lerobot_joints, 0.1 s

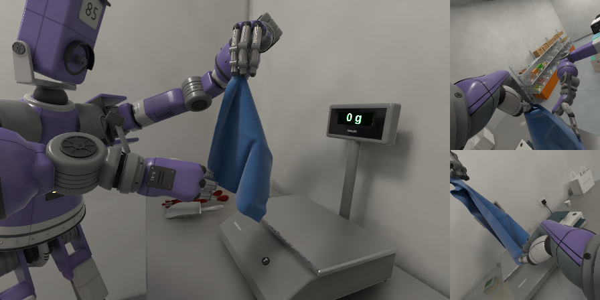R joints 104 48 -89 118 -149 25 -46, 517 38 1159, 4 94 -34, 100 -4 0, 0, tips 15 38 126, 22 50 126, 4 49 127, -12 48 122. L joints 130 26 -69 44 135 -88 -50, 560 81 1372, 3 -42 -91, -8 90 -42, 0, tips 16 -43 123, 22 -55 126, 4 -52 124, -13 -47 122. Torso joints 476. Camera 713 -319 1290, -40 90 -17, 91 41 4
{"right_j1.pos": 104.0, "right_j2.pos": 48.0, "right_j3.pos": -88.9, "right_j4.pos": 117.6, "right_j5.pos": -148.8, "right_j6.pos": 25.2, "right_j7.pos": -46.0, "right_grip.pos": 0, "right_thumb_x.pos": 14.6, "right_thumb_y.pos": 38.0, "right_thumb_z.pos": 125.8, "right_index_x.pos": 21.6, "right_index_y.pos": 49.8, "right_index_z.pos": 125.5, "right_middle_x.pos": 3.9, "right_middle_y.pos": 48.6, "right_middle_z.pos": 126.6, "right_ring_x.pos": -12.5, "right_ring_y.pos": 48.3, "right_ring_z.pos": 122.1, "left_j1.pos": 129.9, "left_j2.pos": 26.5, "left_j3.pos": -69.3, "left_j4.pos": 44.2, "left_j5.pos": 135.3, "left_j6.pos": -88.1, "left_j7.pos": -50.3, "left_grip.pos": 0, "left_thumb_x.pos": 15.5, "left_thumb_y.pos": -43.2, "left_thumb_z.pos": 123.2, "left_index_x.pos": 21.7, "left_index_y.pos": -54.7, "left_index_z.pos": 125.9, "left_middle_x.pos": 4.3, "left_middle_y.pos": -51.5, "left_middle_z.pos": 124.4, "left_ring_x.pos": -12.8, "left_ring_y.pos": -47.1, "left_ring_z.pos": 121.9, "t1.pos": 475.9}

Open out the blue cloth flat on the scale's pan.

{"right_j1.pos": 104.0, "right_j2.pos": 48.0, "right_j3.pos": -88.9, "right_j4.pos": 117.7, "right_j5.pos": -148.8, "right_j6.pos": 25.2, "right_j7.pos": -46.0, "right_grip.pos": 0, "right_thumb_x.pos": 16.6, "right_thumb_y.pos": 57.0, "right_thumb_z.pos": 119.8, "right_index_x.pos": 19.6, "right_index_y.pos": 39.8, "right_index_z.pos": 121.5, "right_middle_x.pos": 4.9, "right_middle_y.pos": 43.6, "right_middle_z.pos": 123.6, "right_ring_x.pos": -12.4, "right_ring_y.pos": 47.5, "right_ring_z.pos": 122.0, "left_j1.pos": 129.9, "left_j2.pos": 26.5, "left_j3.pos": -69.3, "left_j4.pos": 44.2, "left_j5.pos": 135.3, "left_j6.pos": -88.1, "left_j7.pos": -50.3, "left_grip.pos": 0, "left_thumb_x.pos": 17.1, "left_thumb_y.pos": -59.5, "left_thumb_z.pos": 115.6, "left_index_x.pos": 20.2, "left_index_y.pos": -41.1, "left_index_z.pos": 120.4, "left_middle_x.pos": 4.6, "left_middle_y.pos": -46.7, "left_middle_z.pos": 122.1, "left_ring_x.pos": -12.8, "left_ring_y.pos": -47.0, "left_ring_z.pos": 121.9, "t1.pos": 475.9}
